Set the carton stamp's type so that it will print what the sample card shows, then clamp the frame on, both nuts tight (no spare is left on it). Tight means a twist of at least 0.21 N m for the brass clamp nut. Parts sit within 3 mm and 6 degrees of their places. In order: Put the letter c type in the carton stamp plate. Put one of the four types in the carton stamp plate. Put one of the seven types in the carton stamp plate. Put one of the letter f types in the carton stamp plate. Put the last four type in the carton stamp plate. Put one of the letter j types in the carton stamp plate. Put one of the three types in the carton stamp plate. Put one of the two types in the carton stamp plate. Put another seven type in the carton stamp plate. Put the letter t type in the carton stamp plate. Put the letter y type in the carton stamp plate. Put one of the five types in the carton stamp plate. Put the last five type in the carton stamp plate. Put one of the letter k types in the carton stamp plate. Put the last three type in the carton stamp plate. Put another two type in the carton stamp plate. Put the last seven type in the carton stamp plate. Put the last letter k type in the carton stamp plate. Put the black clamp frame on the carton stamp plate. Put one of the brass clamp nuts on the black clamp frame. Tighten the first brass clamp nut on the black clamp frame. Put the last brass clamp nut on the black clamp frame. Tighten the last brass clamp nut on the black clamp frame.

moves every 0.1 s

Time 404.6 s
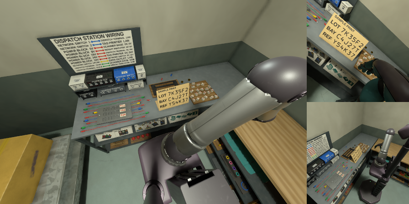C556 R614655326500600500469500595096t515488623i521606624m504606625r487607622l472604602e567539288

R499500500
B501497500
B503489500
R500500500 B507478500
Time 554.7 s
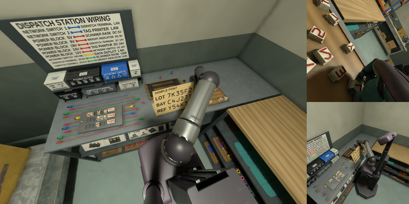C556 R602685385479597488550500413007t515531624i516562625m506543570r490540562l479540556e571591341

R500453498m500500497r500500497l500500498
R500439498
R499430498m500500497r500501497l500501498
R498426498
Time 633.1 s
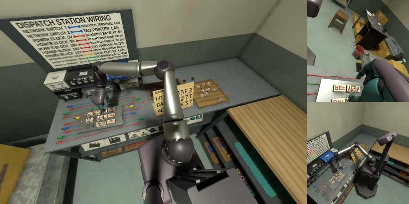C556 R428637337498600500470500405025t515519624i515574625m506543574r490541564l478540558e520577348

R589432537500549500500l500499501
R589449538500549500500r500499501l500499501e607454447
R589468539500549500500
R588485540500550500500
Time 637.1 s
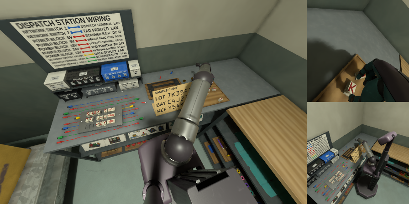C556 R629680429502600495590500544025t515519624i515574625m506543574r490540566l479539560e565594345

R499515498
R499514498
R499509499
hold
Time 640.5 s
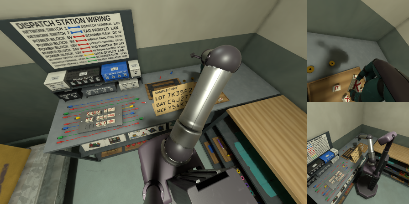C556 R604640417507600497560498580011t515529624i515566625m507544565r490541557l478541552e557550321

R450458477500474499500
R447458477500473499500
R435457472500466499500m500501499r500502499l500501499
R421458465500459499500e506475439
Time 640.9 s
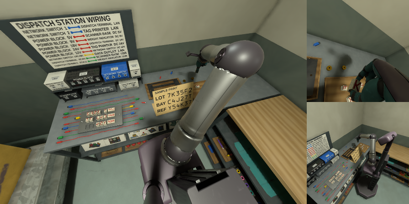C556 R585626410510600500530497595012t515529624i515566625m507545563r490543556l478542551e555540306

R411465459501453499500
R406476455501450499500
R404486454502448499500
R404493454502448499500
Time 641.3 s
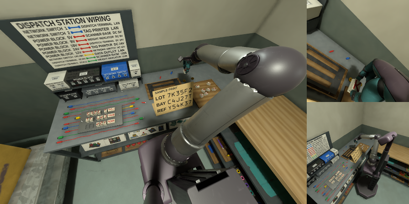C556 R560619399511599505485497599012t515529624i515566625m507545562r490543556l478542550e558534288

R405497454502448500500e532508471
R406499454502448500500
R406499454502448501500
R405498454502447501500
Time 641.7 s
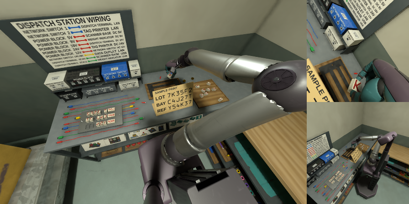C556 R527619384507599512431496572012t515529624i515566625m507545562r490543556l478542550e566537281

R404497455502447502500
R403497455502447502500
R403497455502448502500
R404498455502448502500
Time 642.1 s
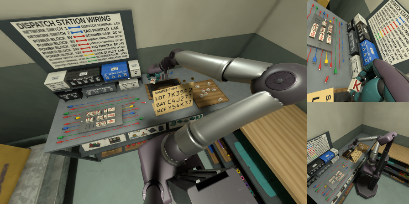C556 R498619371499599516403494525012t515529624i515566625m507545562r490543556l478542550e575544289

R405499455501448503500
R405499455501448503500
R405499455500448503500
R404500454501448503500
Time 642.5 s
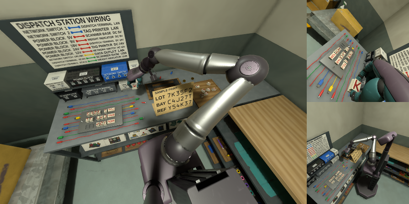C556 R468618358488598514405492471012t515529624i515566625m507545562r490543556l478542550e573552311

R404508455500449503500
R407516457500450503500
R419525463500456502500
R434530469500463502500
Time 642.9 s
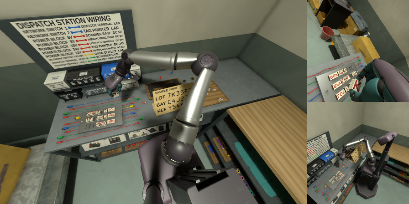C556 R441623346481598505431490428012t515529624i515566625m507545562r490543556l478542550e553563336

R446533474500470502500
R452533477500473502500
R454535477500474502500
R457535478500476501500
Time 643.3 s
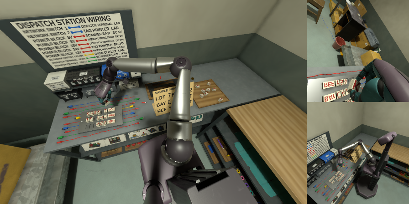C556 R425634339478598499455489411012t515529624i515566625m507545562r490543556l478542550e533574347

R468527483500482501500
hold
Rt501517495
hold
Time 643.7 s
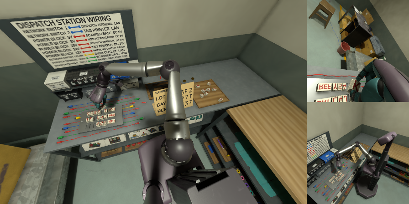C556 R419639336478598496467489406012t515529624i515566625m507545562r490543556l478542550e522581350

hold
hold
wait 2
R503499500
hold
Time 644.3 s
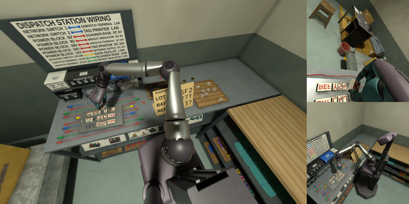C556 R419639336478597496467489406012t515529624i515566625m507545562r490543556l478542550e522581350

hold
hold
hold
R488512493500492500500
R474524486500485501500
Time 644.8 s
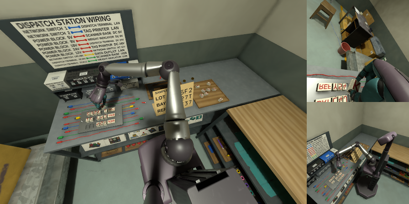C556 R417640336478597496470489405012t515529624i515566625m507545562r490543556l478542550e521581350

R462535481500479501500
R457538480500476501500
R456540479500476501500
R454542478500475501500
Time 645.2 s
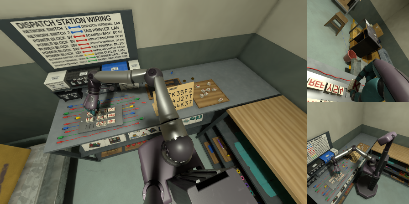C556 R404652330479597490494488401012t515529624i515566625m507545562r490543556l478542550e503592350

R452553477500475501500
R453564477500476501500e418558464
R465563481500481500500e434552465
R480554487500488500500
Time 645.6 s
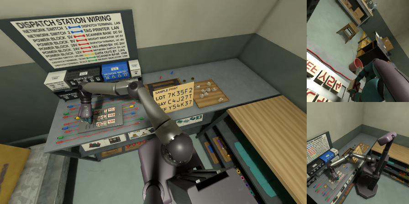C556 R392668324481597484516487402012t515529624i515566625m507545562r490543556l478542550e479607341

R493535493
R499518497
hold
hold
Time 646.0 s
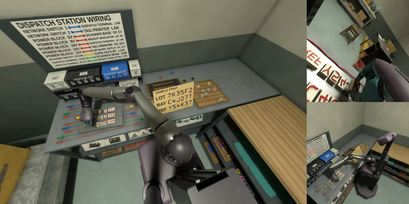C556 R390677323482597484521488403012t515529624i515566625m507545562r490543556l478542550e474613338

hold
hold
R502503500500500501500
R502506501499500502500
R502509501
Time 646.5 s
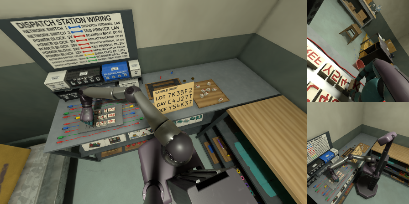C556 R390678323481597484521488403012t515529624i515566625m507545562r490543556l478542550e474613338

R502510500
R501508499
R502507499
R503504501
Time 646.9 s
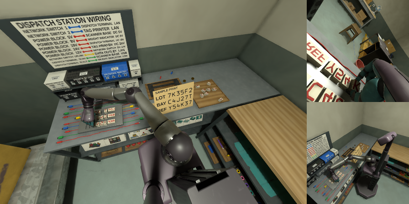C556 R390681323480597483521487403012t515529624i515566625m507545562r490543556l478542550e474615338

R504503504501500500500
R504502503504500498500
R502502500507500495500
R499504497512500491500
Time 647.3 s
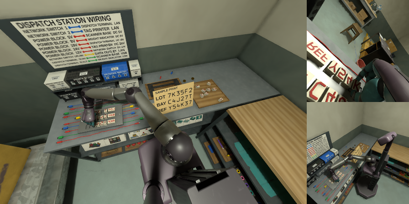C556 R390681324481597484521488403012t514529624i515567625m507545562r490543556l478542550e474614338

R497505495514500489500
R497505495512500491500
Rt501516496i503482495
hold
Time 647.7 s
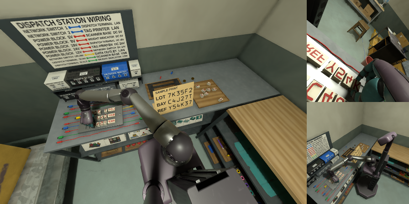C556 R389683323491600497520499402012t514529624i515567625m507545562r490543556l478542550e469612334

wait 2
R502500499t501512497i502487497
Rt500504499i501496499
Rt500499500i500501500
R502497499t500497500i500503500
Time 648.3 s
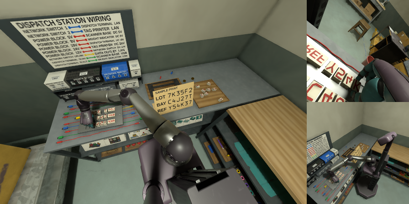C556 R389683323492600498520500402014t514528624i515568625m507545562r490543556l478542550e468612333

R501485499t500495500i500505500
R501469500500500500500t501490500i500508500m500499505r500498504l500498504
R503450501500501500500t501493500i500504500m500499506r500499503l500499503
R508436504500505500500m500500506r500498507l501498505
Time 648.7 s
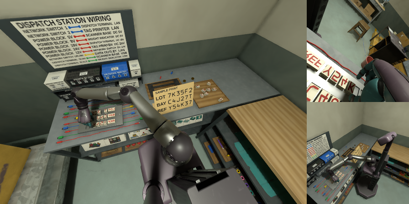C556 R390676323492600499520500402025t514520624i515575625m507544566r490542559l478540553e469608334

R523427510500512499500m499500506r500499504e537457522
R538425516500520499500m499499505r500500504l500500502
R547434520500525499500m500499504r500500502l500500502
R548444521499526499500r500500502
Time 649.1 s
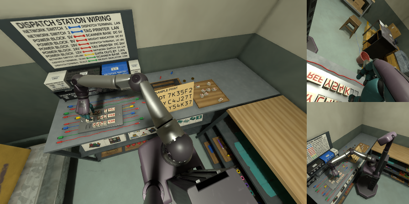C556 R400653328493600501500501400025t515519624i515574625m506543573r490541564l478540557e483593342

R546454520499526499500r500500502
R544458521499525499500m500500501r500500502l501500502
R545460521499525499500r500499501
R546460522500525499500
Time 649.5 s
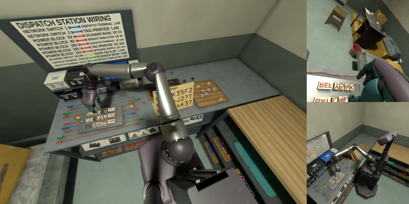C556 R413640335494600502474500404025t515519624i515574625m506543574r490540566l479539559e504581346

R547461522500525499500
R550459523500526499500e566466492
R561456527499532499500t500501500
R574455532499540499500
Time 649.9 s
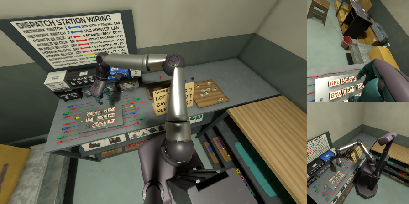C556 R429627342495600503446500416025t515519624i515574625m506543574r490540566l479539559e524569344

R584463536499546499500
R590475538499549499500
R592487538498550499500
R592494539498550500500
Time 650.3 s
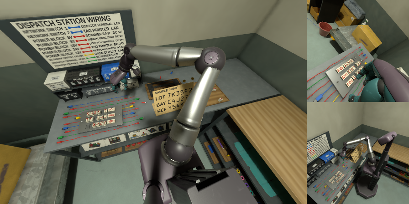C556 R451619353498600504415500447024t515519624i515574625m506543574r490540566l479539559e552556329

R593497538498550500500
R594499538499550499500
R596500537499550499500
R596500536498550499500
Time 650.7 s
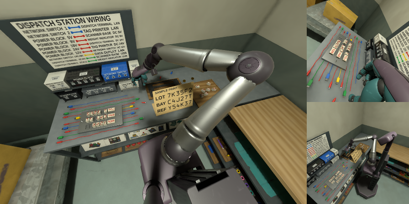C556 R480619364499600503400500497024t515519624i515574625m506543574r490540566l479539559e569547307

R596500534498550500500
R595500533499550500500
R594500533499550500500
R593500532499550500500
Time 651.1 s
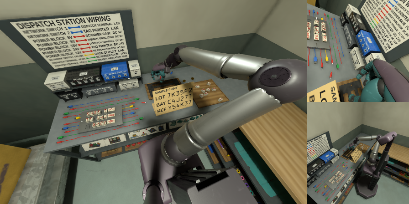C556 R512619376500600501416500554024t515519624i515574625m506543574r490540566l479539559e571541288

R593500532499551500500e483485470
R594501531499551500500e479486479
R595499529500551500500e477487489
R596498528500550501500e475488498
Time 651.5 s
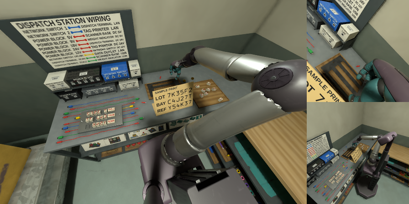C556 R541619385499600499456500590024t515519624i515574625m506543574r490540566l479539559e565536281

R596497528500550501500e477490507
R596498529500550500500e480494517
R596500528500550500500
R597504527501550500500
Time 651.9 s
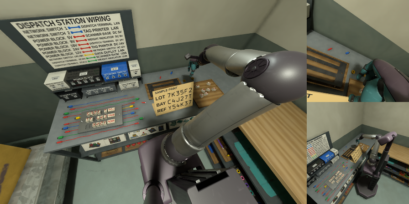C556 R567619393497600499500501600024t515519624i515574625m506543574r490540566l479539559e560534284

R596515526501550500500
R593526525501549500500
R580534522501543499500
R566537518501536499500
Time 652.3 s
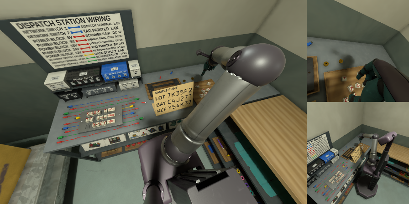C556 R598627401495600502554501584024t515520624i515574625m506543574r490540566l479539559e559538298

R555537515500530498500
R549536514500527499500e503525545
R548537513500526499500
R545536511500524499500
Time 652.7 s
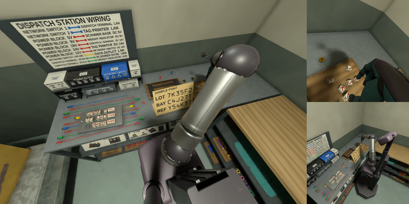C556 R614638405496600503576501565024t515520624i515574625m506543574r490540566l479539559e560545311

R533528507501517499500
R518516504
R507506501501504499500
R502501500500502499500
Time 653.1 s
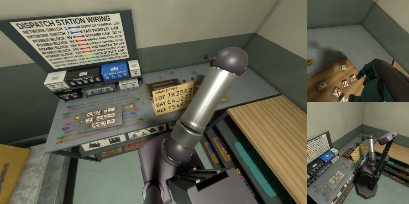C556 R621643406497600504583500556024t515520624i515574625m506543574r490540566l479539559e561550318

hold
R499500499
hold
R501501499500501500500
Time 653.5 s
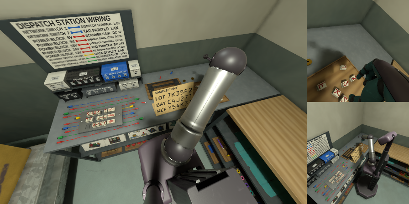C556 R621644406497600504583500555024t515520624i515574625m506543574r490540566l479539559e561551319

R513510502500507500500
R530524505501516500500
R552543511501527500500
R569558514501535500500
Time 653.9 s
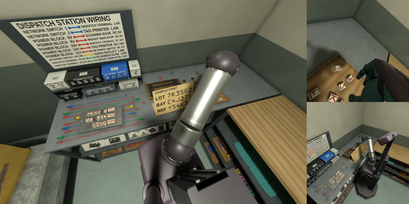C556 R631651409498600505592500540024t515520624i515574625m506543574r490540566l479539559e562557325

R570568514501535500500
R561572511501531500500
R541564506501521499500
R523551502501513499500
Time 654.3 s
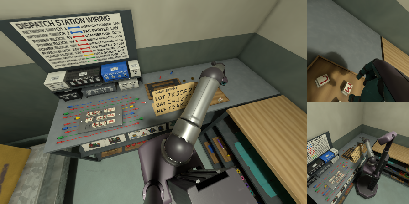C556 R647670412498600505599501512024t515520624i515574625m506543574r490540566l479539559e570584338

R510532500
hold
hold
hold
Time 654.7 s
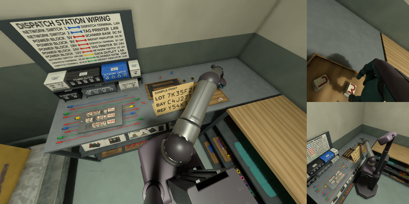C556 R650678412499600506600500507024t515520624i515574625m506543574r490540566l479539559e571592341

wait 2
R499499498
hold
R499503498
R498510498
R498516498
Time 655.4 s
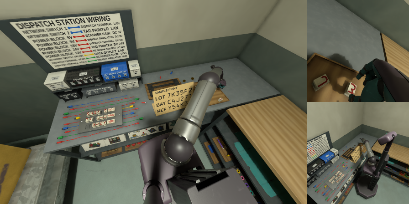C556 R650679412499600506600500507024t515520624i515574625m506543574r490540566l479539559e571592341

R498517498e503510500
R498514498
hold
hold
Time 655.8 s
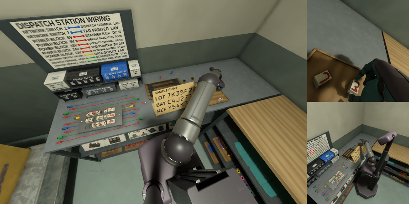C556 R650684412499600506600500507024t515520624i515574625m506543574r490540566l479539559e572595341

hold
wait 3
R498499499
hold
hold
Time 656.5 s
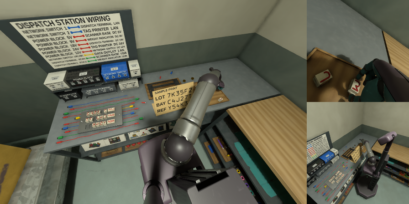C556 R649685412499600506600500507024t515520624i515574625m506543574r490540566l479539559e572595341

hold
hold
Rt500505500i500495500
R499500499
Rt500505500i500495500
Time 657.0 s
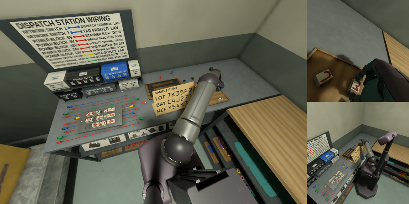C556 R649685412499600506600500507018t515524624i515570625m506543574r490540566l479539559e572595341

R499501499t500504500i500495500
Rt500504500i500495500
Rt500504500i500495500
Rt500501500i500499500
R499498498t501507498i501493498m500500499r500500499
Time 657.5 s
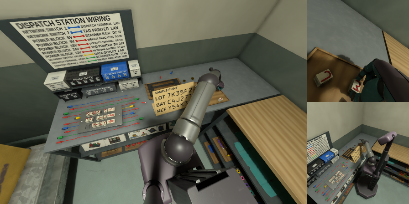C556 R649685412500600506600500507014t515527625i515567626m506543574r490540566l479539559e572595341

R499488498t501513496i502486496m500500497r500500497l500500497
R499477497t502517495i503483495
R500467498t501516495m500500497r500500497
R499467498t501517496i502483495m500500497r500500497l501501498
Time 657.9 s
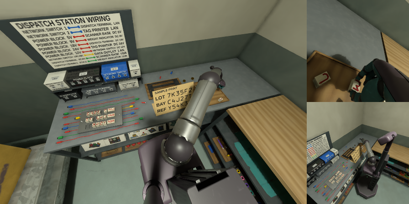C556 R649680411500600506600500507011t515528624i516566625m507543571r490540563l479539556e571591341

R500474499m500500497l501501498
Rm500500497r500500497l501501498
Rt502517495m500500497l500500498
Rm500500497r500501497l500500498
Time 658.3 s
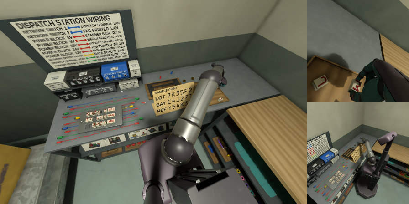C556 R649674412499600506600500506011t515528624i515566625m507544567r490540560l479540554e571588340

hold
Rt501516495m500500497l500501498
B500501500
Rm500501498r499501499 B501509500
